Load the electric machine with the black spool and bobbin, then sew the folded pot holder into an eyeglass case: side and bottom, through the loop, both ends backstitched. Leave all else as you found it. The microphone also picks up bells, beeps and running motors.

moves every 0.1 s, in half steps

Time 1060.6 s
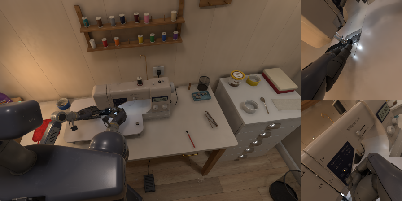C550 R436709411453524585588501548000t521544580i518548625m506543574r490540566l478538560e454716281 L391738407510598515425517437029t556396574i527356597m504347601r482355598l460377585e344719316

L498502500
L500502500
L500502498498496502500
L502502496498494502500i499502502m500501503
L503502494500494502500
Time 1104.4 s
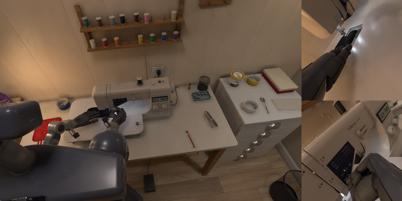C550 R436709411453524585588500548000t521544580i517547624m506543574r490540566l478538560e452716281 L387738396505599516442516420030t556396574i527356597m504347602r482355598l460377585e350722299

hold
L498504500
hold
hold
hold
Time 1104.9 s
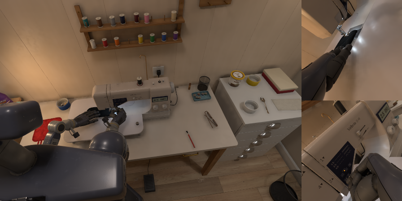C550 R436709411453524585588500548000t521544580i517547624m506543574r490540566l478538560e452716281 L387738396505599516442516420030t556396574i527356597m505347602r482355598l460377585e350722300

L500504500
hold
L498504500
hold
L500504500
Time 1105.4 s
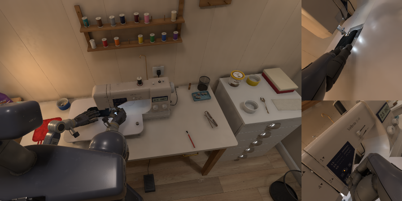C550 R436709411453524585588500548000t521544580i517547624m506543574r490540566l478538560e452716281 L387738397505599516442516420030t556396574i527356597m505347602r482355598l460377585e350722300

hold
Lm499505506
L500506500
hold
L500504498m499505506
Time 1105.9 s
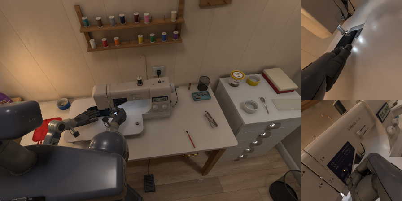C550 R436709411453524585588500548000t521544580i517547624m506543574r490540566l478538560e452716281 L387738397505599516442516420030t556396574i527356597m504346602r482355598l460377585e349722301

hold
L500504500
hold
hold
Lm500505505
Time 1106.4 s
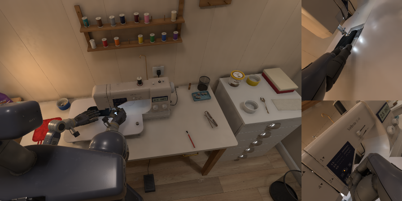C550 R436709411453524585588500548000t521544580i517547624m506543574r490540566l478538560e452716281 L387738397505599516442516420030t556396574i527356597m504346602r482355598l460377585e349722301

L500504500
hold
Lm500505505
L498504500
hold
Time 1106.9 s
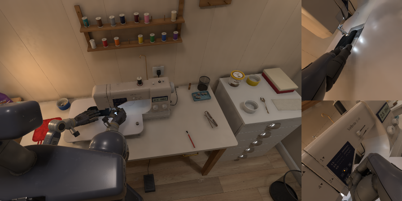C550 R436709411453524585588500548000t521544580i517547624m506543574r490540566l478538560e452716281 L387738398505599516442516420030t556396574i527356597m504346602r482355598l460377585e349721302

Lm501505505
L500504500
hold
L500504500
L498504500
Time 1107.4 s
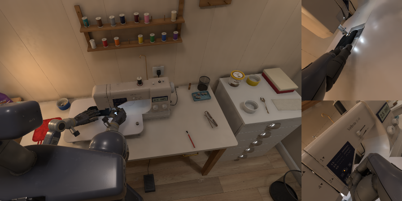C550 R436709411453524585588500548000t521544580i517547624m506543574r490540566l478538560e452716281 L387738398505599516442516420030t556396574i527356597m505347602r482355598l460377585e349721302

Lm499504505
L498504500
L500504500
Lm499505505
hold
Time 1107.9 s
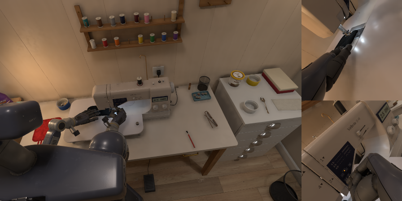C550 R436709411453524585588500548000t521544580i517547624m506543574r490540566l478538560e452716281 L387738399505599516442516420030t556396574i527356597m505346602r482355598l460377585e348721303

L500504500
hold
hold
hold
hold
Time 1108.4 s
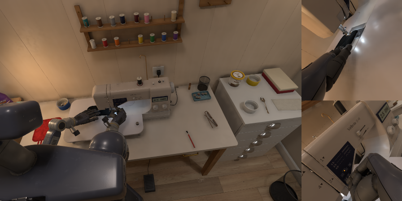C550 R436709411453524585588500548000t521544580i517547624m506543574r490540566l478538560e452716281 L387738399505599516442516420030t556396574i527356597m504347602r482355598l460377585e348721303

hold
hold
L498504498
hold
hold
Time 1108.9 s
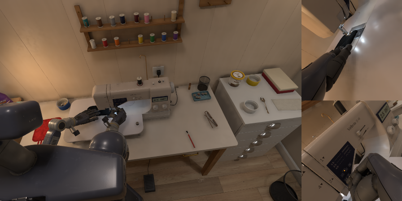C550 R436709411453524585588500548000t521544580i517547624m506543574r490540566l478538560e452716281 L387738399505599516442516420030t556396574i527356597m504347602r482355598l460377585e348721303

L498504500
L498504500498500502500
hold
L500504500
hold
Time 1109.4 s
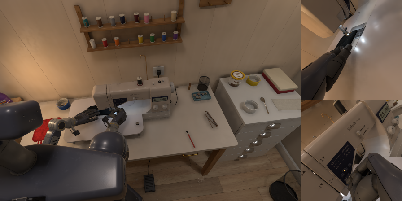C550 R436709411453524585588500548000t521544580i517547624m506543574r490540566l478538560e452716281 L387738400505599516442516420030t556396574i527356597m504347602r482355598l460377585e348721303

L500504500
R499498506 Lm499504505
R499498512
hold
L500504500
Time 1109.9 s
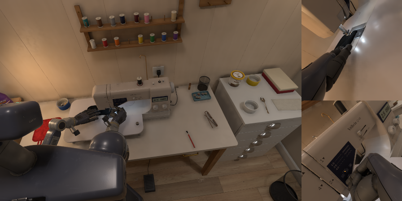C550 R436709412454524585588500548000t521544580i518545624m506543574r490540566l478538560e452716282 L387738400505599516442516420030t556396574i527356597m504346602r482355598l460377585e348721304

R498498498
R499498492
R502500486i499504501
R502500484
Ri500502501 L500504498m500505506
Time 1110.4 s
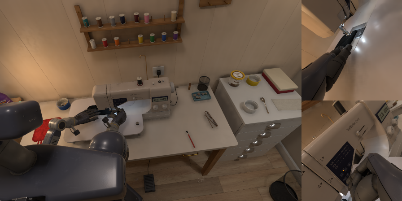C550 R436709410453524585588500548000t521544580i517547624m506543574r490540566l478538560e451715279 L387738400505599517442516420030t556396574i527356597m504346602r482355598l460377585e348721304

R500500496
Ri500501500
Li499501500m500504504
hold
R500500504i500499500 Lm501505505
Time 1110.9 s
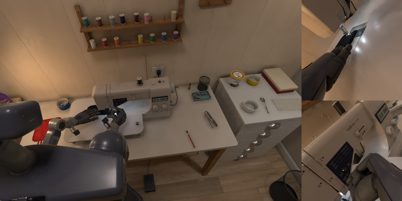C550 R436709410453524585588500548000t521544580i517548624m506543574r490540566l478538560e451715279 L387739400505599517442516420030t556396574i527357596m504346601r482355598l460377585e348721304

R499498510i500498500 Lm501506506
R499498512i500499500 Li500500501
R499498510i500501500
hold
L500504498m501506506
